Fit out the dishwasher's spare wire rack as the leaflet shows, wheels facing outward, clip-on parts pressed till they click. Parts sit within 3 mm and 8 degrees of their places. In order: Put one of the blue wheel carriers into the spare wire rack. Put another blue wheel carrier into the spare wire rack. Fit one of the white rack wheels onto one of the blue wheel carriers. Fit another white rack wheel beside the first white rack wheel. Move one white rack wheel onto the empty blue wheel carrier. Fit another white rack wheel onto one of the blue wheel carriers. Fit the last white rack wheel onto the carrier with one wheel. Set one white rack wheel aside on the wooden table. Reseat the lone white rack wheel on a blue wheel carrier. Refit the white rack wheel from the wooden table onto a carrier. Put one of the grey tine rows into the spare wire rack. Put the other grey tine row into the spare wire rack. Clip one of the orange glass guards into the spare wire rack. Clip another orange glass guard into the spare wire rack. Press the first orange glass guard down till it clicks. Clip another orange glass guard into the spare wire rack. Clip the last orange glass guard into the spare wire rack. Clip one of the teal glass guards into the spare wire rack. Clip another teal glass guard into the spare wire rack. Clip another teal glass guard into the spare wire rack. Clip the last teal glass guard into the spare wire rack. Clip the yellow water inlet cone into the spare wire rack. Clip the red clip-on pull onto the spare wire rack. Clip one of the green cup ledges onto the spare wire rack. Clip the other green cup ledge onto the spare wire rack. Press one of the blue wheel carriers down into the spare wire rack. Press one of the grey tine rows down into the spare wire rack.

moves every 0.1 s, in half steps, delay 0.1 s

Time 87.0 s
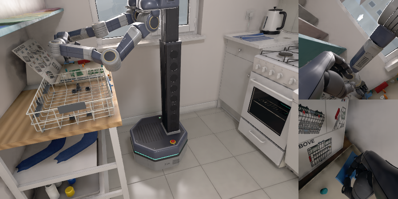C530 R328613610500600500449500586000t518535606i519553607m507545562r490542556l478541551e419547571 L370562547485557581511582444021t515471624i521435625m504435625r488435621l472433609e450571475

Re503546512
R501500503e502546514
Re502544519
Re502542523
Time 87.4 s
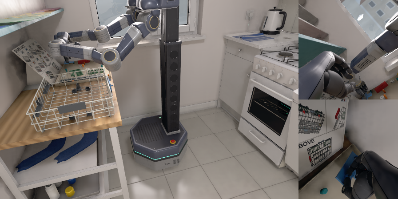C530 R328613611500600500449500586000t518535606i519553607m507545562r490542556l478541551e420556572 L370562547485557581511582444021t515471624i521435625m504435625r488435621l472433609e450571475

Re501540525
Re500538529
Re499536530
R502498501e498534532
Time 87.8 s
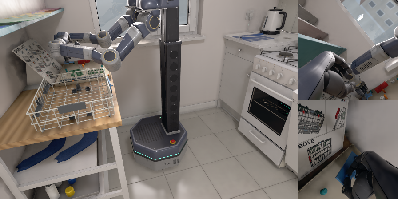C530 R328613611500600500449500586000t518535606i519553607m507545562r490542556l478541551e421566577 L370562547484557581511582444021t515471624i521435625m504435625r488435621l472433609e450571475

Re497532534
Re496528536
Re495526538
Re493522539
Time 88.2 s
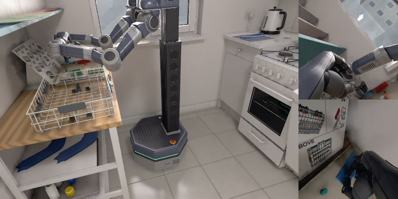C530 R328613611500600500449500586000t518535606i519553607m507545562r490542556l478541551e421573584 L370562547485557581511582444021t515471624i521435625m504435625r488435621l472433609e450571475

Re493520539
Re492516540
Re492514540
Re491510542
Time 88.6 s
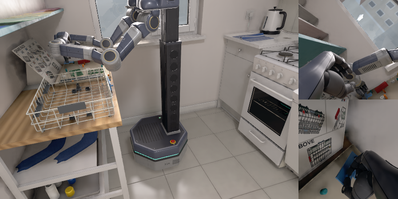C530 R328613611500600500449500586000t518535606i519552607m507545562r490542556l478541551e420578592 L370562547484557581511582444021t515471624i521435625m504435625r488435621l472433609e450571475

Re489508541
Re489504541
Re489502541
Rt499503499i501495497r499501499l500501500e487498540
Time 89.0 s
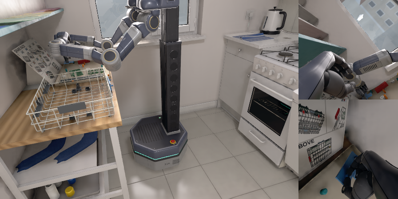C530 R328613611500600500449500586000t518535606i519552607m507545562r490542556l478541551e419581601 L370562547484557581511582444021t515471624i521435625m504435625r488435621l472433609e450571475

R504498500e488498539
R510492498497494501500e500506527 L503500504
R516486494496488505500e513518515 L502500505
R527478491493480505500 L503500508
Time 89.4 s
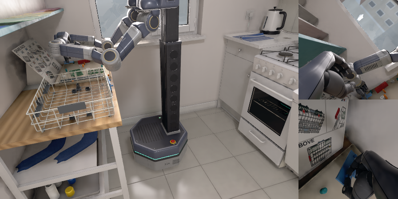C530 R329613611500600499448500585000t517535606i519552607m507545562r490543556l478542551e418582609 L370562547484557581511582444021t515471624i521435625m504435625r488435621l472433609e450571476

R535470488490474506500 L503504508
R537466487489472508500 L502504510
R537466487489470508500i501495497 L501504512
R536466486489470508500t501505498i501494497 L501504512
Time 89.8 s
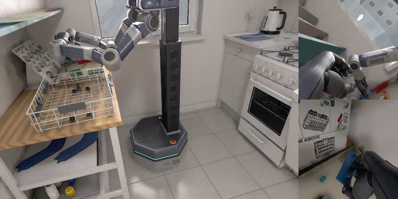C530 R335607608495600492433502574000t517535606i519552607m507545562r489543556l478542551e425589612 L370562549485557581511582444021t515471624i521435625m504435625r488435621l472433609e450571476

R536466484489470508500t501506497i502493496 L502506510
R536466484490472506500t501505497i501494496 L502506510
R536466486490472506500t500503498i500495497 L502504510
R536466486489470508500 L500504509
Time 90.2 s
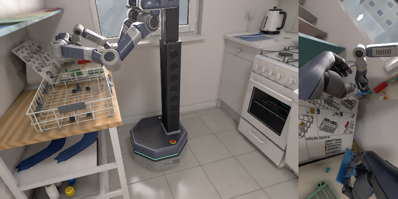C530 R343600604492598483418503557000t517535606i521552608m507545562r489543556l478542551e431595614 L369564551485557581511582444021t515471624i521435625m504435625r488435621l472433609e450572478

R534466485488470507500 L500506509
R533466487488472506500 L500506509
R534466485490472506500 L500504509
R537472478489470508500e511508514 L500504509e495494502
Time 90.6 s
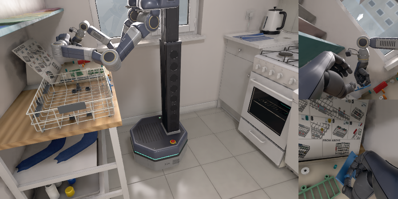C530 R350593600491596473407502538000t517535606i519552607m507545562r489543556l478542551e435597616 L369565553485557581511582444021t515471624i521435625m504435625r488435621l472433609e449573479

R540476468489470508500e515510514 L501504512
R543480465489470508500 L502504510
R544480464488472507500 L502506510
R544480464488472507500 L500506509
